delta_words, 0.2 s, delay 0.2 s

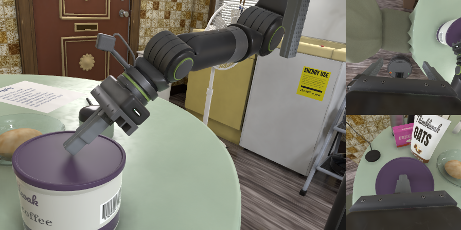R -133 241 416, -66 66 -36, -48 0 88, 0. L 168 41 268, 0 100 0, -72 0 69, 110. Camera 386, 4 39 92, 100 -10 0

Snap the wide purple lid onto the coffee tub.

R down 19 away 1 tipright 1 L left 1 down 1 near 1
